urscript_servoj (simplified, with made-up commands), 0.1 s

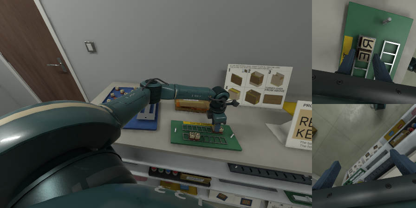R joints -4 110 27 126 -61 96 -137, 306 -329 1148, 0 0 -100, 0 100 0, 110. L joints 79 23 -87 68 -97 71 -8, 593 88 918, 15 -20 -97, -80 -60 0, 40. Torso joints 430. Base. Head 44 38. Camera 91 60 1370, 57 55 -61, 70 -72 0
right: servoj([-0.0713, 1.9129, 0.4764, 2.1947, -1.0602, 1.6735, -2.3940])
right: rq_move(0)
left: servoj([1.3745, 0.3934, -1.5147, 1.1838, -1.6928, 1.2319, -0.1431])
left: rq_move(163)
set_torso([0.430])
set_base([0.000, 0.000, 0.0000])
set_head([0.7688, 0.6618])

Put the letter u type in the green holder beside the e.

left: servoj([1.4118, 0.4020, -1.5000, 1.2016, -1.6734, 1.2730, -0.1350])
set_base([0.000, 0.000, -0.0002])
set_head([0.7662, 0.6619])
